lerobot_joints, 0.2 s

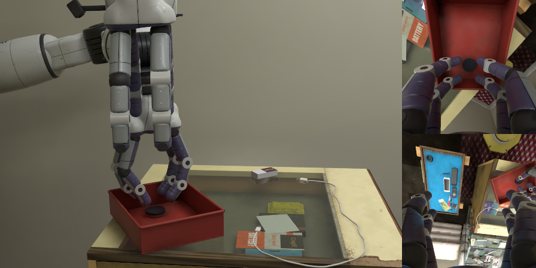R joints 0 120 23 103 -55 102 126, 486 -640 316, 0 0 -100, 22 97 0, 202, tips 30 -117 235, 29 116 235, -29 116 235, -29 -116 235. L joints 104 -13 -90 76 -78 85 -80, 546 -300 60, 2 -10 -99, -98 -19 0, 38, tips 30 32 235, 29 -32 235, -29 -32 235, -29 32 235. Torso joints 531. Camera 359 -1483 505, 24 94 -25, 97 -26 -2
{"right_j1.pos": 0.0, "right_j2.pos": 119.6, "right_j3.pos": 22.9, "right_j4.pos": 103.2, "right_j5.pos": -55.2, "right_j6.pos": 102.2, "right_j7.pos": 126.2, "right_grip.pos": 100, "right_thumb_x.pos": 29.5, "right_thumb_y.pos": -116.7, "right_thumb_z.pos": 234.6, "right_index_x.pos": 29.5, "right_index_y.pos": 116.5, "right_index_z.pos": 234.7, "right_middle_x.pos": -29.5, "right_middle_y.pos": 116.5, "right_middle_z.pos": 234.7, "right_ring_x.pos": -29.5, "right_ring_y.pos": -116.5, "right_ring_z.pos": 234.7, "left_j1.pos": 103.7, "left_j2.pos": -13.1, "left_j3.pos": -89.7, "left_j4.pos": 76.0, "left_j5.pos": -77.8, "left_j6.pos": 84.7, "left_j7.pos": -79.9, "left_grip.pos": 19, "left_thumb_x.pos": 29.7, "left_thumb_y.pos": 32.2, "left_thumb_z.pos": 234.9, "left_index_x.pos": 29.5, "left_index_y.pos": -31.5, "left_index_z.pos": 234.6, "left_middle_x.pos": -29.5, "left_middle_y.pos": -31.7, "left_middle_z.pos": 234.6, "left_ring_x.pos": -29.5, "left_ring_y.pos": 31.7, "left_ring_z.pos": 234.6, "t1.pos": 530.6}

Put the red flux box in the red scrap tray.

{"right_j1.pos": 0.0, "right_j2.pos": 119.6, "right_j3.pos": 22.9, "right_j4.pos": 103.3, "right_j5.pos": -55.2, "right_j6.pos": 102.2, "right_j7.pos": 126.2, "right_grip.pos": 100, "right_thumb_x.pos": 29.5, "right_thumb_y.pos": -116.6, "right_thumb_z.pos": 234.7, "right_index_x.pos": 29.5, "right_index_y.pos": 116.3, "right_index_z.pos": 234.7, "right_middle_x.pos": -29.5, "right_middle_y.pos": 116.3, "right_middle_z.pos": 234.7, "right_ring_x.pos": -29.5, "right_ring_y.pos": -116.3, "right_ring_z.pos": 234.7, "left_j1.pos": 104.8, "left_j2.pos": -13.1, "left_j3.pos": -88.6, "left_j4.pos": 75.2, "left_j5.pos": -76.9, "left_j6.pos": 86.0, "left_j7.pos": -80.4, "left_grip.pos": 23, "left_thumb_x.pos": 29.7, "left_thumb_y.pos": 37.2, "left_thumb_z.pos": 234.9, "left_index_x.pos": 29.5, "left_index_y.pos": -37.5, "left_index_z.pos": 234.6, "left_middle_x.pos": -29.5, "left_middle_y.pos": -37.7, "left_middle_z.pos": 234.6, "left_ring_x.pos": -29.5, "left_ring_y.pos": 37.7, "left_ring_z.pos": 234.6, "t1.pos": 530.6}
